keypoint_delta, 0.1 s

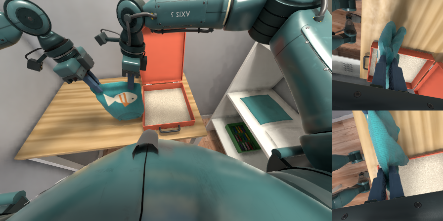R -132 273 327, -27 96 -4, -13 0 99, 8. L -246 273 310, 24 97 3, -13 0 99, 7. Base. Camera 540, 0 80 60, 100 0 0

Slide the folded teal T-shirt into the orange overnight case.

R519499482500499496501500487 L518498483503501486501499495 B500500500
